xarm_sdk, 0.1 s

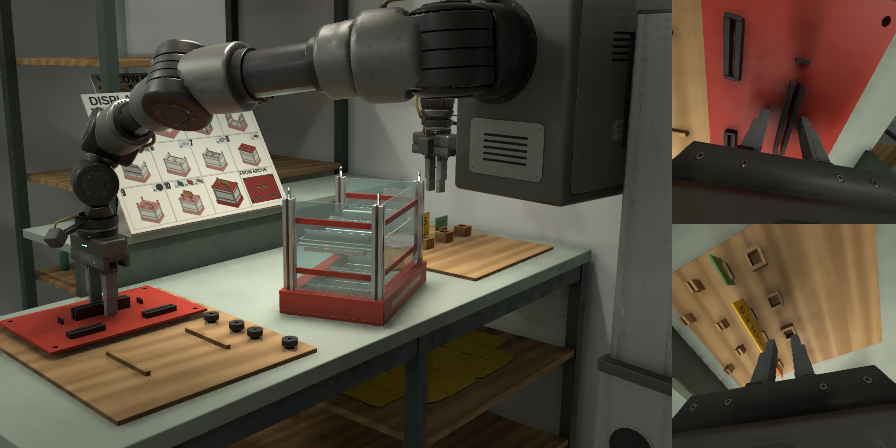R 642 -318 147, 0 0 -100, -100 0 0, 20. L 630 482 36, 0 0 -100, 99 11 0, 40. Base. Camera -587 957 454, 76 -61 -22, -63 -78 0
right.set_servo_cartesian([642.5, -317.8, 146.8, 180.0, 0.0, -90.1])
right.set_gripper_position(156)
left.set_servo_cartesian([629.6, 481.7, 36.3, -180.0, 0.1, 96.3])
left.set_gripper_position(310)
base.move(0.0, 0.0, 0.0)

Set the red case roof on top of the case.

right.set_servo_cartesian([642.5, -317.7, 146.7, 180.0, 0.0, -90.1])
left.set_servo_cartesian([631.0, 483.3, 36.0, -179.9, 0.1, 96.8])
left.set_gripper_position(1)
